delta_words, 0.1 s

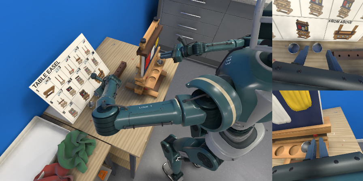R 170 768 792, -85 47 22, 25 0 97, 10. L -195 841 585, -46 82 34, 59 0 81, 52. Base. Camera 921, 1 82 57, 100 -1 0

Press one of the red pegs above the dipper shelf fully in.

R right 13 up 9 near 7 tipnear 1 tipright 1 open 21 L right 0
